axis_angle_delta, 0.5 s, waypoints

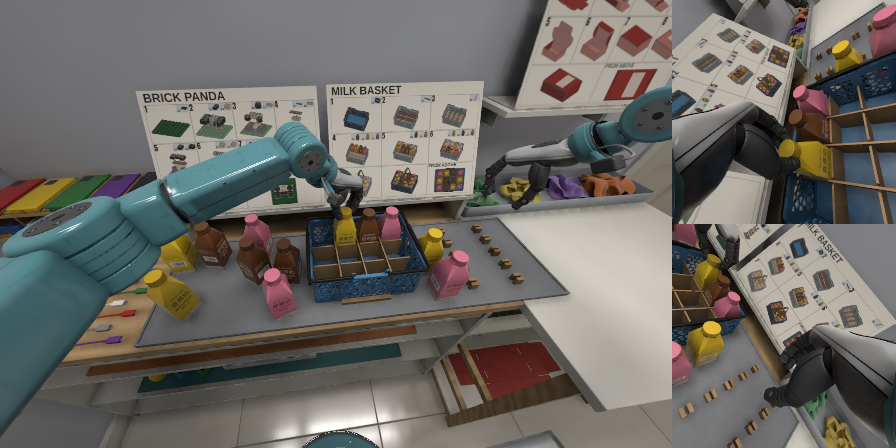R 491 -440 222, 0 0 -100, 94 34 0, 43, tips 15 18 125, 21 76 125, 4 76 125. L 573 -109 157, 6 1 -100, -56 83 -2, 22, tips 15 -28 124, 20 -66 125, 4 -63 125. Camera 170 -15 514, 71 -13 -69, -18 -98 0

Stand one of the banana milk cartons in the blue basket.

right position: 0.0 0.0 0.0; gripper: 4.3; thumb: 0.0 0.0 0.0; index: 0.0 0.0 0.0; middle: 0.0 0.0 0.0
left position: 0.0 0.0 -1.2; rotation: -0.63 -0.77 -0.10 0.1; gripper: 0.7; thumb: 0.1 -1.4 -0.4; index: 0.0 1.0 -0.3; middle: 0.0 0.6 -0.3
